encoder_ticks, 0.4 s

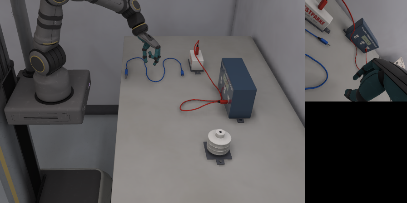R joints 31 9 62 117 125 -63 -95, 436 76 103, -11 -20 -97, 86 -51 1, 16, tips 13 20 104, 13 59 105, 5 37 62. Torso joints 492. Base. Camera 400 -1122 791, 3 80 -59, 100 -3 1
2399,2154,2753,3377,3471,1336,968,16,13,20,104,13,59,105,5,37,62,492,0,0,2048

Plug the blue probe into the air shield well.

2200,2253,2816,3406,3357,1118,929,16,13,19,104,12,59,105,5,37,62,492,0,0,2048
